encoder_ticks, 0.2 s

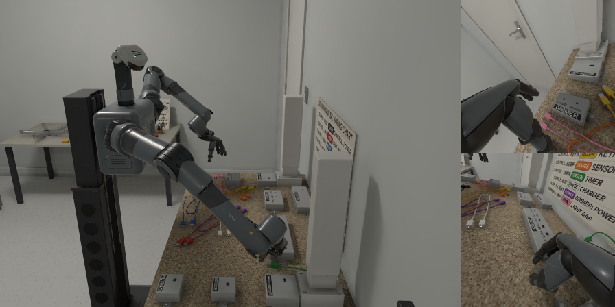R joints 76 60 -131 56 8 55 90, 584 -323 49, -30 16 -94, 60 80 -5, 9, tips 17 29 124, 25 64 125, 6 43 75, -13 40 67. L joints 59 122 -85 138 -132 58 -69, 370 411 147, 10 -6 -99, -56 -83 0, 96, tips 17 13 122, 29 -106 123, 6 -107 125, -18 -107 121. Torso joints 649. Base. Camera 497 -1399 808, -3 94 -34, 100 3 0
2915,2731,559,2689,2135,2678,3072,9,17,29,124,25,64,125,6,43,75,-13,40,67,2722,3437,1083,3617,544,2705,1268,96,17,13,122,29,-106,123,6,-107,125,-18,-107,121,649,0,0,2048

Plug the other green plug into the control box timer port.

2905,2757,625,2712,2074,2627,3024,9,16,28,124,25,64,125,6,44,75,-13,40,67,2727,3447,1088,3621,556,2706,1258,96,17,13,122,29,-106,123,6,-107,125,-18,-107,121,644,0,0,2048
